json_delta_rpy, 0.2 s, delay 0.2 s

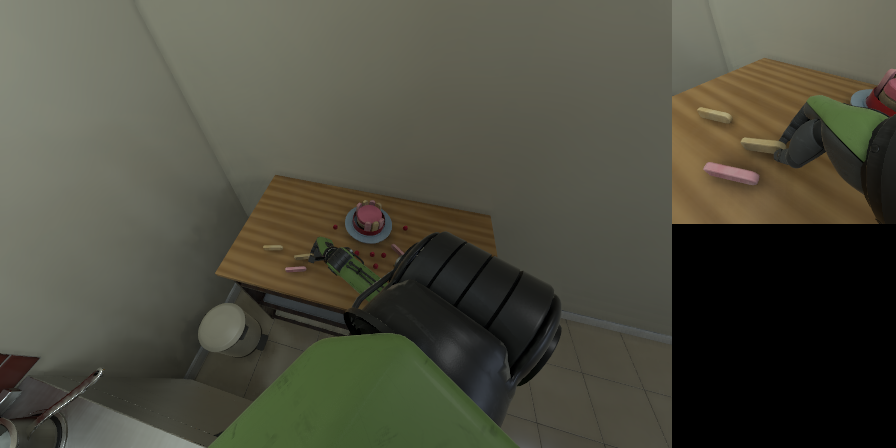R 460 -259 912, 35 35 -87, 71 -70 0, 2, tips 15 34 125, 16 56 126, 7 45 66, -10 42 59. Base. Camera 103 -50 1689, 42 -39 -82, -68 -73 0

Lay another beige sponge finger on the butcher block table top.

{"arm": {"position": {"x": -0.2, "y": -0.4, "z": -1.0}, "grip": 0.00, "ring": {"ring_x": 0.0, "ring_y": 0.0, "ring_z": 1.1}}}
